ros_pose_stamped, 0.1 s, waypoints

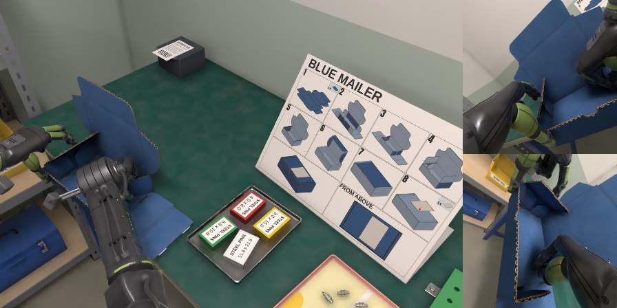R 528 -87 815, 22 -9 -97, 67 73 9, 0, tips 4 38 123, 20 38 120, 7 51 124, -10 44 56, -22 42 51. L 515 75 875, 49 -5 -87, -87 10 -49, 86, tips 14 9 124, 21 -94 125, 6 -91 125, -9 -40 66, -22 -39 60. Base. Camera 106 -575 1506, 65 32 -69, 44 -90 0
right_pose: {position: {x: 0.5285, y: -0.0866, z: 0.8151}, orientation: {x: 0.366, y: 0.923, z: 0.001, w: 0.119}}
right_gripper: {position: 0.0000}
right_thumb: {thumb_x: 0.0040, thumb_y: 0.0379, thumb_z: 0.1228}
right_index: {index_x: 0.0204, index_y: 0.0381, index_z: 0.1204}
right_middle: {middle_x: 0.0068, middle_y: 0.0507, middle_z: 0.1244}
right_ring: {ring_x: -0.0099, ring_y: 0.0439, ring_z: 0.0556}
right_little: {little_x: -0.0221, little_y: 0.0419, little_z: 0.0506}
left_pose: {position: {x: 0.5150, y: 0.0750, z: 0.8753}, orientation: {x: -0.644, y: 0.722, z: -0.187, w: 0.171}}
left_gripper: {position: 0.0861}
left_thumb: {thumb_x: 0.0145, thumb_y: 0.0089, thumb_z: 0.1240}
left_index: {index_x: 0.0208, index_y: -0.0935, index_z: 0.1251}
left_middle: {middle_x: 0.0065, middle_y: -0.0910, middle_z: 0.1252}
left_ring: {ring_x: -0.0095, ring_y: -0.0400, ring_z: 0.0656}
left_little: {little_x: -0.0216, little_y: -0.0394, little_z: 0.0595}
base: {forward: 0.0000, left: 0.0000, turn_left: 0.000}

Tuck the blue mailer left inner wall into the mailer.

right_pose: {position: {x: 0.5240, y: -0.0819, z: 0.7990}, orientation: {x: 0.364, y: 0.926, z: 0.006, w: 0.105}}
right_thumb: {thumb_x: 0.0170, thumb_y: 0.0606, thumb_z: 0.1148}
right_index: {index_x: 0.0206, index_y: 0.0388, index_z: 0.1208}
right_middle: {middle_x: 0.0050, middle_y: 0.0422, middle_z: 0.1196}
right_ring: {ring_x: -0.0099, ring_y: 0.0419, ring_z: 0.0564}
right_little: {little_x: -0.0216, little_y: 0.0415, little_z: 0.0513}
left_pose: {position: {x: 0.5162, y: 0.0717, z: 0.8748}, orientation: {x: -0.639, y: 0.727, z: -0.187, w: 0.167}}
left_gripper: {position: 0.0691}
left_thumb: {thumb_x: 0.0153, thumb_y: -0.0082, thumb_z: 0.1273}
left_index: {index_x: 0.0229, index_y: -0.0920, index_z: 0.1272}
left_middle: {middle_x: 0.0065, middle_y: -0.0906, middle_z: 0.1256}
left_ring: {ring_x: -0.0095, ring_y: -0.0400, ring_z: 0.0631}
left_little: {little_x: -0.0206, little_y: -0.0394, little_z: 0.0575}
base: {forward: -0.0002, left: 0.0003, turn_left: -0.001}
